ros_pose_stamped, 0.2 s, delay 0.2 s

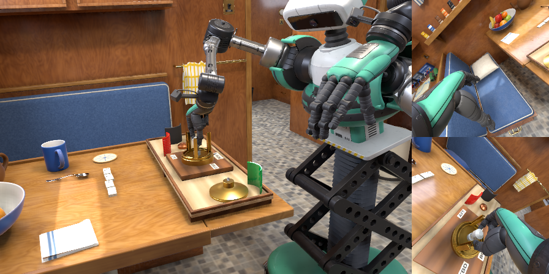R 495 -152 117, 0 0 -100, 7 -100 0, 16, tips 13 25 124, 15 67 126, 7 45 62, -10 43 56, -22 41 51. L 410 400 300, 0 0 -100, -100 0 0, 96, tips 15 12 123, 21 -106 124, 4 -106 125, -13 -107 122, -28 -104 102. Base. Camera 807 832 471, -31 -89 -32, -94 35 -5
right_pose: {position: {x: 0.4952, y: -0.1523, z: 0.1171}, orientation: {x: -0.999, y: -0.035, z: -0.001, w: 0.001}}
right_gripper: {position: 0.0158}
right_thumb: {thumb_x: 0.0133, thumb_y: 0.0250, thumb_z: 0.1241}
right_index: {index_x: 0.0148, index_y: 0.0665, index_z: 0.1255}
right_middle: {middle_x: 0.0068, middle_y: 0.0451, middle_z: 0.0623}
right_ring: {ring_x: -0.0101, ring_y: 0.0432, ring_z: 0.0558}
right_little: {little_x: -0.0217, little_y: 0.0413, little_z: 0.0511}
left_pose: {position: {x: 0.4104, y: 0.4001, z: 0.2999}, orientation: {x: 0.707, y: -0.707, z: 0.000, w: 0.001}}
left_gripper: {position: 0.0960}
left_thumb: {thumb_x: 0.0151, thumb_y: 0.0120, thumb_z: 0.1231}
left_index: {index_x: 0.0211, index_y: -0.1057, index_z: 0.1242}
left_middle: {middle_x: 0.0040, middle_y: -0.1062, middle_z: 0.1253}
left_ring: {ring_x: -0.0125, ring_y: -0.1069, ring_z: 0.1215}
left_little: {little_x: -0.0281, little_y: -0.1044, little_z: 0.1022}
base: {forward: 0.0000, left: 0.0000, turn_left: 0.000}

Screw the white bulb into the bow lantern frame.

right_pose: {position: {x: 0.4952, y: -0.1524, z: 0.1238}, orientation: {x: -0.903, y: -0.429, z: -0.001, w: 0.000}}
right_gripper: {position: 0.0170}
right_thumb: {thumb_x: 0.0136, thumb_y: 0.0242, thumb_z: 0.1242}
right_index: {index_x: 0.0148, index_y: 0.0685, index_z: 0.1245}
right_middle: {middle_x: 0.0068, middle_y: 0.0452, middle_z: 0.0623}
right_ring: {ring_x: -0.0102, ring_y: 0.0435, ring_z: 0.0555}
right_little: {little_x: -0.0213, little_y: 0.0413, little_z: 0.0511}
left_pose: {position: {x: 0.4099, y: 0.3999, z: 0.3005}, orientation: {x: 0.707, y: -0.707, z: 0.000, w: 0.000}}
